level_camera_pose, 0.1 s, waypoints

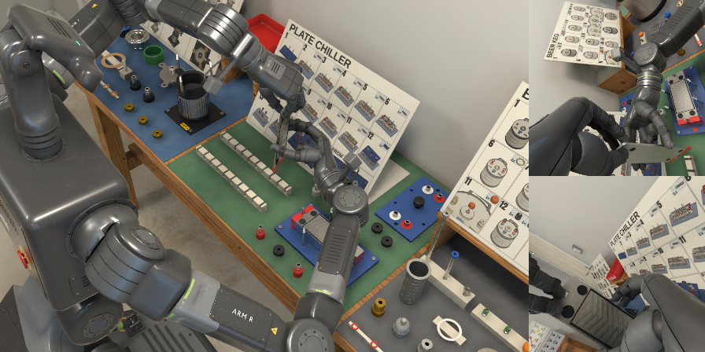R 45 882 903, -89 -7 44, 44 8 90, 66, tips 15 6 124, 24 87 125, 7 88 125, -10 40 63, -21 39 57. L 41 794 891, 12 95 28, -92 0 39, 0, tips 15 -38 124, 24 -52 125, 6 -53 125, -10 -43 56, -22 -42 51. Base. Camera 1103, 0 75 67, 100 0 0
R511721476411493544544508590066t500500500i500500500m500500500r500500500l500500500 L510698473512595528408500539000t500500500i500500500m500500500r500500500l500500500 B500500500

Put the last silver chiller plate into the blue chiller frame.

R511721476411493545544508589066i500499500r500500501l500500502 L510698473512595528408500540000t501489496i499505498m500506497 B500501500
